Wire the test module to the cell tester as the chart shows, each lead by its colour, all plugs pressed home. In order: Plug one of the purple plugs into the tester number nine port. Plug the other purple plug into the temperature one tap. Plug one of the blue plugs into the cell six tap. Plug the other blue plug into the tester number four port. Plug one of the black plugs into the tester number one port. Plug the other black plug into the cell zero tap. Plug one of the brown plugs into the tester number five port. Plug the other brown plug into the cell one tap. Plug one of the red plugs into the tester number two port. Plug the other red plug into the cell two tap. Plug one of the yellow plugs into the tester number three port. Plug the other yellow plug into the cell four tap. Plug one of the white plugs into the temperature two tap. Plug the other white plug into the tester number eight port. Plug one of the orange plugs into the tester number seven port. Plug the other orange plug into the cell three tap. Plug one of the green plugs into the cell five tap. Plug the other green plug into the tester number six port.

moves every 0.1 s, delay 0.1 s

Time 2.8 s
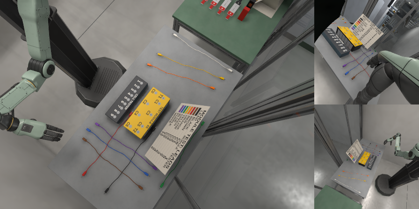C578 R359753271500600500595500470115t519487648i527625649m505626650r484626645e351732349

hold
Rm500498500
Ri497500500m500477498r500488501
Ri495500500m501448482r500451492
Ri493500499m502436455r502430465
Rm502454450r503441438
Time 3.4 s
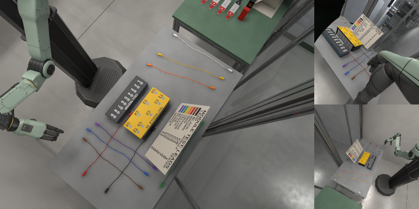C578 R359753271500600500595500470091t519487648i522623649m506572630r483575635e351732349

Rm502481465r503473445
Rr501495471
Rm500498492r500500491
Ri500501500m500500494
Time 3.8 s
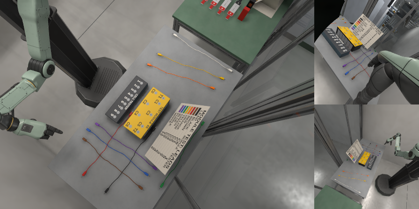C578 R359753271500600500595500470081t520487647i520621650m508553594r486548581e351732349

R501504497500498500500t500503501i500497500m500500496r500500499
R503511492499496499500t500507501i500494500
R506520486496494498500t500510501i500491500
R508530482491491497500t500511500i500490500
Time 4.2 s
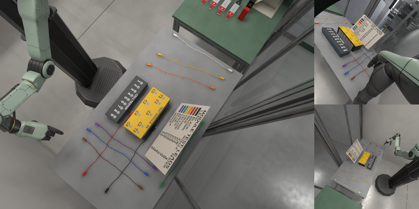C578 R360756268501600499597499474073t520492649i520615650m508553590r487548580e351732348

R509537481488489496500t500510500i500490500
R510540484488488496500t500510500i500490500
R512541488488487497500t500510500i500490500
R514541492487487497500t500511500i500489500
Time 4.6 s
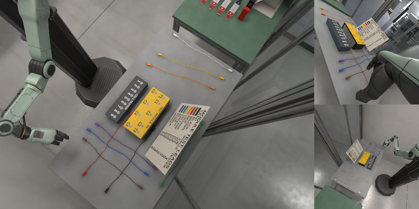C578 R364773260509598484599490492053t520505649i520602650m508553590r487548580e352732348

R516540497488486497500t500511500i500489500
R517538502489485498500t500510500i500489500
R518534506489485498500t500510500i500489500
R518532510490485498500t500510500i500494500
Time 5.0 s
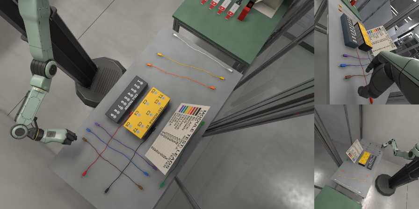C578 R372790259518594471598486517033t520518649i520589650m508552590r487548580e354732348

R519528514491485498500t500510500i500495500
R520524516492484499500t500499500i500498500
R520520518493484499500t500507498i501487497m500500498r500500498
R520517520493484498500t500501500i500498500m500500501r500500501
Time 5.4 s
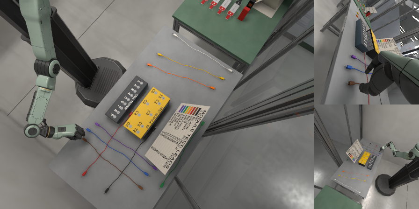C578 R381802265529589464590488542023t520526649i520583650m508552589r486548580e356734350

R519514521494483498500t500504500m500500501r500500501
R519510521495483499500t500500501i499504501m500500501r500500501
R518507521495483499500t501513497i502487497m500500498r500500498
R518505521496483498500t500501500i499500500m500500499r500500499
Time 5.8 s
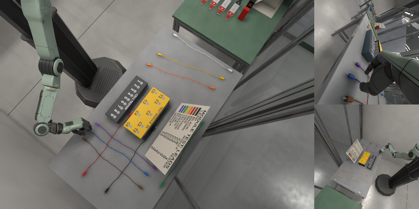C578 R391808276541584465574491567014t520532648i521577649m508552589r487548579e361738353

R517503520497483498500t500499501i500503501m500500501r500500501
R516503519498485499500m500500501r500500501
R513506516499490499500i500503500
R509510511
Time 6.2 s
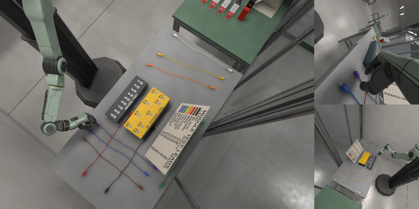C578 R398810284550582471558493581016t520531649i521580650m508552590r487548580e364739355

R505508505500499500500
R501503501
hold
hold
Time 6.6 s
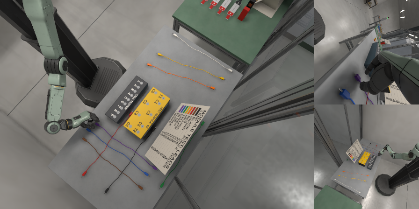C578 R400812285550582472557493582016t520531649i521580650m508552590r487548580e365739355

hold
R500501501
R501508501
R501514500
R500515499
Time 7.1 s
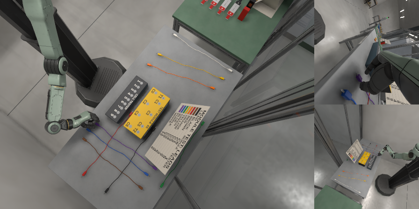C578 R400814286550582472557493582016t520531649i521580650m508552590r487548580e365739355

R500513500
R500507500
hold
Rt502499500
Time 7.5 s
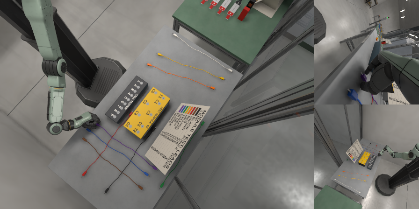C578 R400818285551581472557493582015t518532649i521580650m508552590r487548580e365737352

hold
Rt502503500i499500500
Rt502505500i500496500
hold
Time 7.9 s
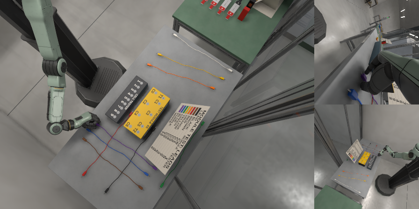C578 R400818285550582471557494582014t518533649i520580650m508552590r487548580e365737352

Rt502505500
Rt502505500i500496500
Rt502505500
Rt502505500i500496500
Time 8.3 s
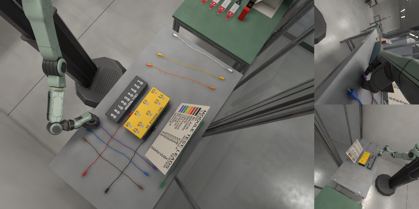C578 R400818285550582471557494582006t517538649i521575650m508552589r487548580e365737352

Rt502506500i500496500
Rt502506500i500496500
Rt502506500i501496500
Rt502504499i500497499
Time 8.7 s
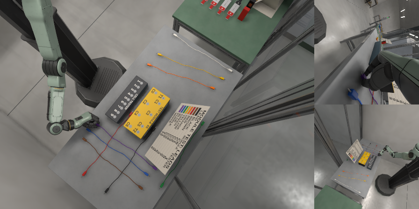C578 R400818285550582471557493582001t517542649i521572650m508552589r487548580e365737352

Rt503511496i502490496m500500497r500501497
Rt504517494i503484494m500499496r500500496
Rt504518493i503484494m500500496
Rt504518494m500500496r500500497
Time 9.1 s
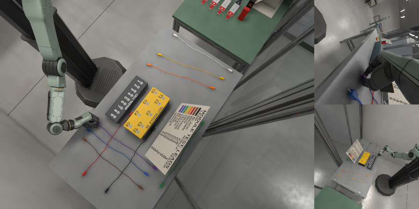C578 R400818285550582472557493582000t518543648i522570650m508552586r487549577e365737352

Rm500500496r500500497
R500501501m500500496r500500497
Rm500500496r500501497
Rm500500496r500501497
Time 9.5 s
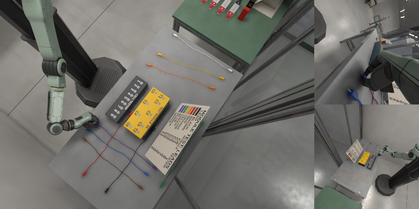C578 R400818285550582472557493582000t518543648i522570650m508552581r486549573e365737352

R500500501
R500496500500501500500m500501497r500501497
R500491499500504500500t504514496i502487496r500501497
R499490498500508500500t503509498i501492498m500501498
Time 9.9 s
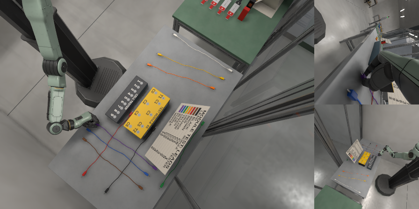C578 R400817285549582471559493580000t518543648i522570650m508553577r486550569e365739354

R498493498500512500500t503508498r500501498
R498495498500514500500t503510497i501490497m500501499
R499495499500515499500t502509497i500492497
R500499500500514499500
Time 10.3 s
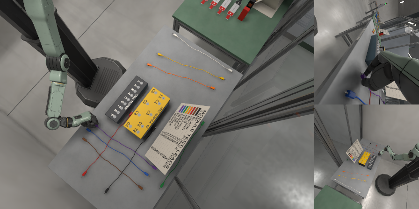C578 R399814284543582463572493569000t519543649i522571650m508554576r486551567e364743361

R501504500499511500500
R501509500499506500500t502511497i501490497
R500512500t502508498i501493498
R500508499
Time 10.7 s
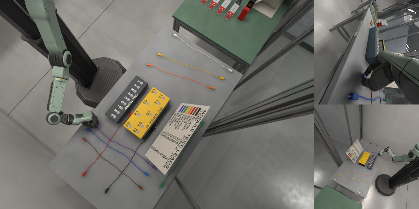C578 R399817283538582457581493558001t518543648i521571650m508554576r486551567e365747368

hold
R500500500
hold
Rt502506499i501495499
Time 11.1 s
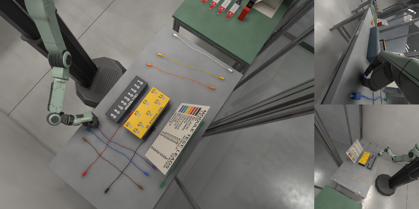C578 R399818283538582457581493558001t518543649i521571650m508554576r486551567e365747368

Rt500502500i500498500
Rt500499500i500500499
Ri500500499
Ri500501500
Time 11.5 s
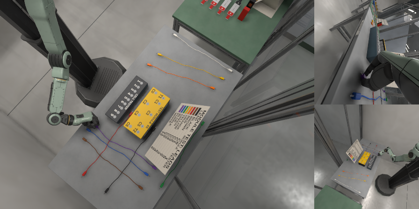C578 R399818283538582457581493558003t518541649i521572650m508554576r486551567e365747368

Rt501499499i500501500
Rt500497500i499503500
Rt501492500i499507500m500498503r500499504
Rt501492500i499508500m500499505r500498506
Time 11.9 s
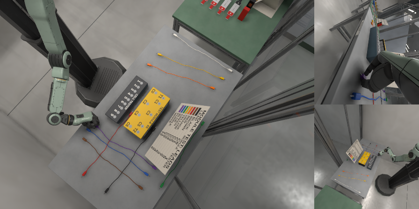C578 R399818283538582457581493558006t518539649i521574650m508554576r486551567e365747368

Rt501494500i499505500m500499509r500499506
Rm500500508r500499507
Rr500499506
Rr500499505
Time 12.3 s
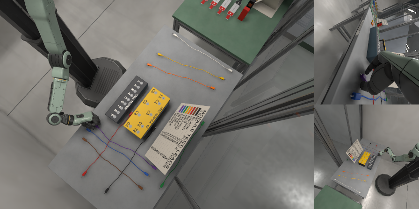C578 R399818283538582457581493558015t519532649i520581650m508553586r487549577e365747368

Rm500500503
R500499500
R500493500r500500501
R500486500m499500502
R500485500
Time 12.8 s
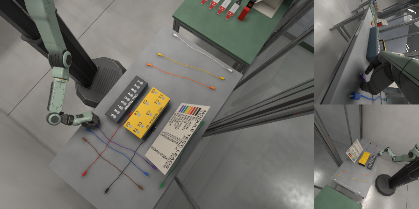C578 R399817283538582457581493558016t519532649i520581650m508552588r487548579e365747369

R500488500
R500493500
hold
hold
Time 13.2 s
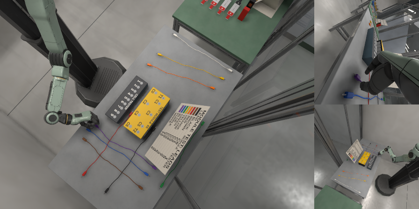C578 R399812283538582457581493558016t519532649i520581650m508552590r487548580e365748370

hold
B506500494
B517500483
B529499471
B538499460
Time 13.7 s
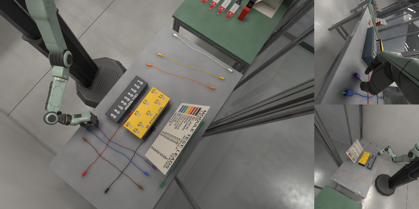C578 R398811281538581456582493557016t519532649i520581650m508552590r487548580e367748369

R502501499 B546498453
R500500499500501500500 B552497447
B555497444
R500501500 B554497446
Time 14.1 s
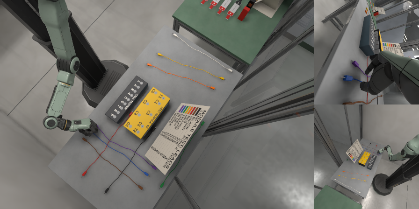C578 R397811269530581451590493544016t519532649i520581650m508552590r486548580e378748360

R500501500 B552497448
B547498453
B540498461
B530499469
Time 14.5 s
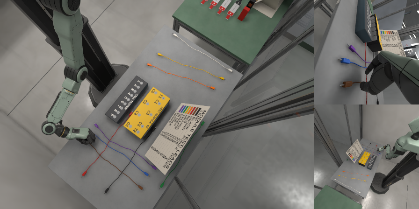C578 R393812255522582446596493528016t519532649i520581650m508552590r487548580e389748348

R499499501 B519499481
B508500493
R500499502
hold
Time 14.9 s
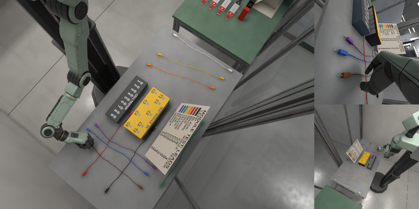C578 R391812249519582445597493522016t519532649i520581650m508552590r487548580e394748343

hold
hold
hold
R500498500500503500500
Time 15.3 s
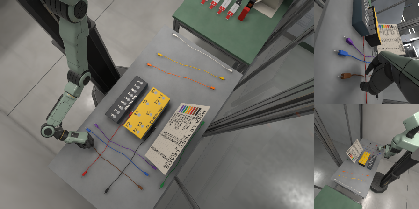C578 R391812249519581445597493522016t519532649i520581650m508552590r487548580e393748343

R500496501500507501500
R502494502500511502500
R503492501499515502500
R503491501499517502500
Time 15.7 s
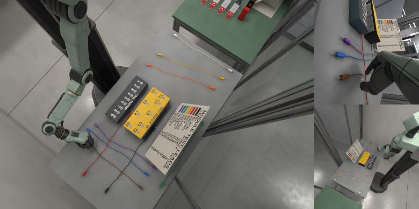C578 R391810250512582444599494512016t519532649i520581650m508552590r486548580e396751348

R503490501499518502500
R504490502499518502500
R504490502499518503500
R504490502499518503500
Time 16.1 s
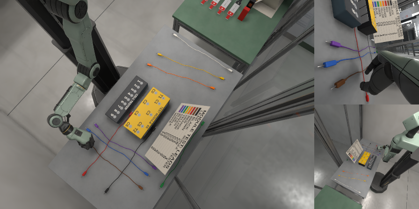C578 R391806250493582443599497485016t519532649i520581650m508552590r487548580e404755359

R504490502499518502500
R505491502499518503500
R504491502500519503500
R504490502500519503500
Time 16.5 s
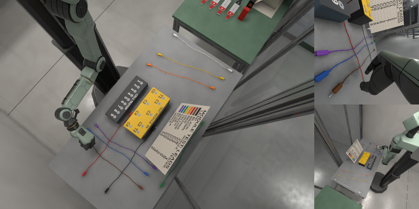C578 R392801251474581447591501458016t519532649i520581650m508552590r487548580e411757369

R505490502499518503500
R506490503499518503500
R505490503499518504500
R505490502499517504500
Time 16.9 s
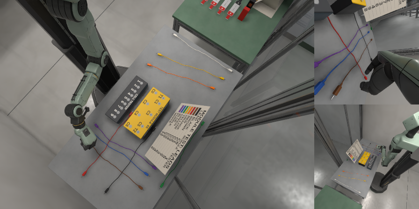C578 R394797253456579457574505433016t519532649i520581650m508552590r487548580e414758377

R506491503499517503500
R506491504499518503500
R505490504499518503500
R505490504500518504500
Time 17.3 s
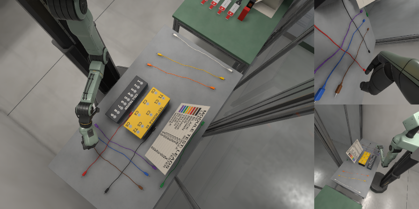C578 R395793254442576470553507416016t519532649i520581650m508552590r487548580e415758379

R506490504500518504500
R507490505499519504500
R507491506499519504500
R507491507499518503500
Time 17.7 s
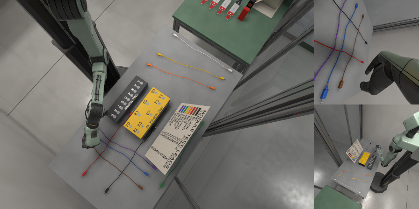C578 R398787258431572490523508403016t519532649i520581650m508552590r487548580e416758375

R506493509500518503500
R505497511500518504500
R505501512500518504500
R503506512500519504500
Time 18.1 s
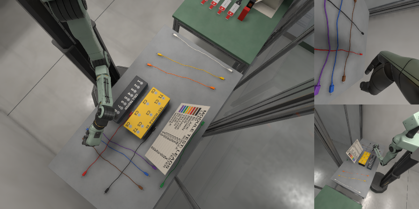C578 R400785262428569506499507400016t519532649i520581650m508552590r487548580e418757370

R501511510499519504500
R499516509499518504500
R498518508500518503500
R498520508499518503500
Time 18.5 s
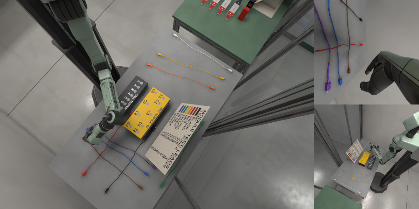C578 R400789268428565525470504405016t519532649i520581650m508552590r486548580e421757364

R498522509499518503500
R498524510499518504500
R499527511499518504500
R501529513499516503500
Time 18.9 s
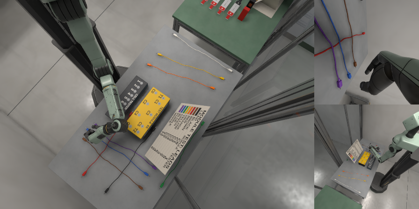C578 R399799273434562544445500417016t519532649i520581650m508552590r486548580e424755356

R503529515498514502500
R505523513499509501500
R504515510500505500500
R503507505
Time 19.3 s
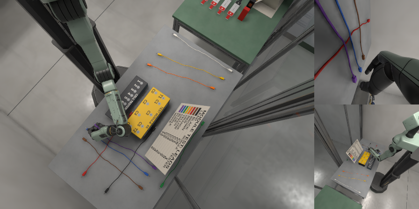C578 R401812280443560556428496430016t519532649i520581650m508552590r487548580e427752349

hold
R500500500
hold
hold
R499507500499500499500
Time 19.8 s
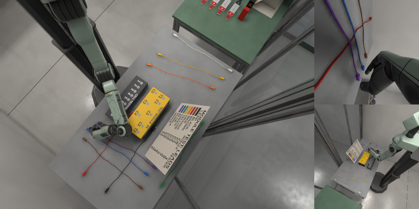C578 R402813281443560557427496431016t519532649i520581650m508552590r487548580e427752349

R498514500498500499500
R498515500
R499513500
R500508501
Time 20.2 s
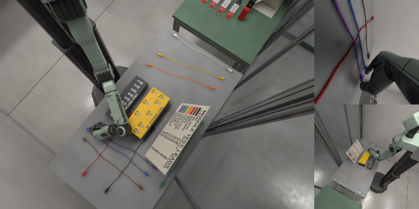C578 R401818281444561556427496431016t519532649i520581650m508552590r487548580e427752348

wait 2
Rt503499500
Rt502501500
Rt502504500i500497500
hold
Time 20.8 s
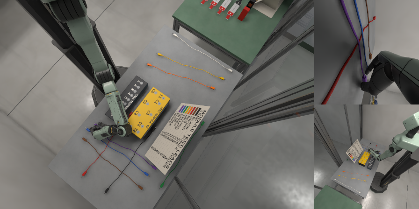C578 R401819281444562556427496431015t518533648i520581650m508552590r486548580e427752348

Ri500496500
Rt502504500i500496500
hold
Rt502504500i501495500
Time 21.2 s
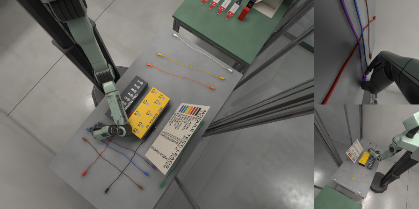C578 R401819281444562556427496431010t518536648i520578650m508552590r486548580e427752348

Rt502504500i501495500
Ri501495500
Rt501504500i501494500
Rt501504500i501493499
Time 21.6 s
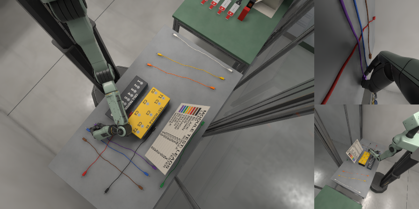C578 R401819281444562555427496431005t518540648i521575651m508552590r487548580e427752348

R500502501500500499500t501504500i501492499
Rt501501500i501494499
Rt502512496i503485495m500500498r500500498
Rt503525490i505472488m501500496r500500496
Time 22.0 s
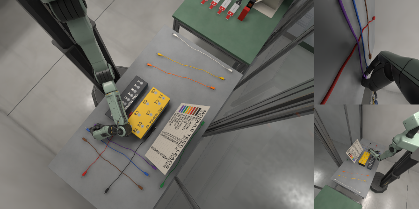C578 R401819281444562555427496431001t519542649i521572651m507552590r487548580e427752348

Rt505534484i508463481
Rm500500496r500500496
Rm500500496r500500497
Ri507464482m500500496r500500497
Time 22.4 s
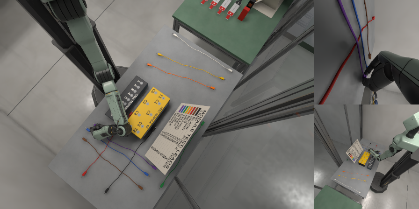C578 R401819281444562555427495431000t517545647i521570650m508553585r487549575e427752348

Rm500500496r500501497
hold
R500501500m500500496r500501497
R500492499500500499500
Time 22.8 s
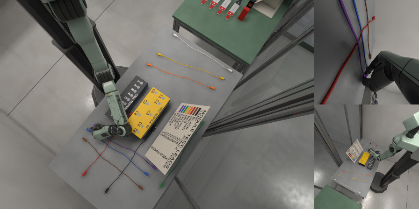C578 R401819281444562555427495431000t517545647i521570650m508553581r486549572e427752348

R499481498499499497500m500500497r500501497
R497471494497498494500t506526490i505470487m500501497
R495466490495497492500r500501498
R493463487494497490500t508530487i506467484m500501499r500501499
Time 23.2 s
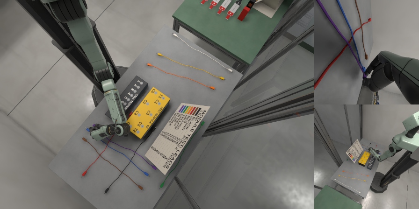C578 R400810278447567552429498430000t516545647i523569650m508553576r486551568e424754354

R492460483493496487500t509533485i505467483
R491458479492495486500
R490457478491494486500
R490458479491494485500
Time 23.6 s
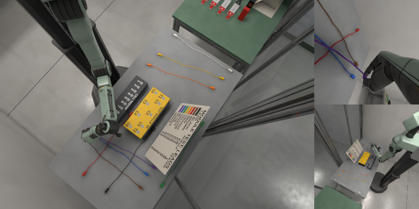C578 R398795271458581542433503426000t514545647i523568650m508554576r486551567e421755355

R490459479491494485500
R490459479491494485500
R492459480491494485500
R496461484491494485500t513533485
